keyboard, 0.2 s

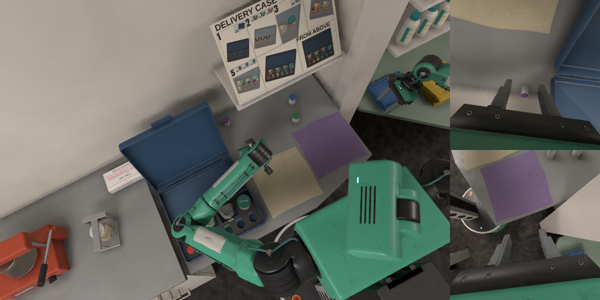R 464 1175 634, -41 91 -12, -27 0 96, 52. L -73 1246 510, -23 85 47, -91 -2 -41, 49. Base. Camera 1365, -13 92 37, 99 14 0

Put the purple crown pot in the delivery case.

L> d9 f8 w31 i3 q7 j1
